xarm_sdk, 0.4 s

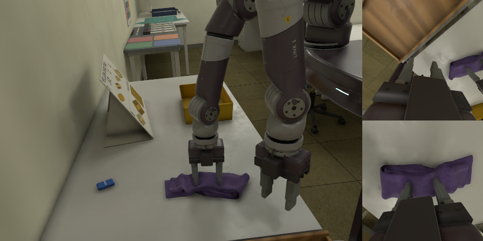R 444 -31 26, 0 0 -100, 99 -11 0, 56. L 320 171 119, 0 0 -100, 61 -79 0, 46. Base. Camera 531 629 556, -4 -89 -45, -99 8 -8
right.set_servo_cartesian([444.1, -30.9, 25.6, 180.0, 0.0, 83.5])
right.set_gripper_position(504)
left.set_servo_cartesian([320.2, 170.6, 119.0, -179.8, 0.1, 37.4])
left.set_gripper_position(412)
base.move(0.0, 0.0, 0.0)

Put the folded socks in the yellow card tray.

right.set_servo_cartesian([444.3, -30.9, 19.4, 180.0, 0.0, 83.5])
left.set_servo_cartesian([320.1, 170.7, 119.0, -179.8, 0.1, 37.4])
base.move(0.0, 0.1, 0.0)
